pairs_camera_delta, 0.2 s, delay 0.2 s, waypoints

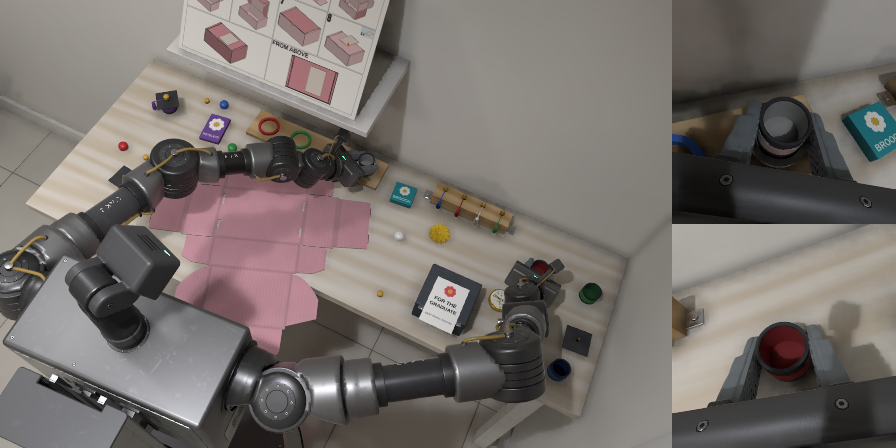R 485 106 1487, 44 -30 84, 83 50 -25, 41. L 80 -159 1597, 68 -14 72, 57 72 -39, 41. Camera 2138, 3 -49 -87

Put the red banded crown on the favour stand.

R: position x=+0 y=+0 z=+1 rotation rx=-0.1 ry=+0.2 rz=+0.0 grip=-6 | L: position x=+0 y=+3 z=+5 rotation rx=+0.0 ry=-0.4 rz=+0.2 grip=-6
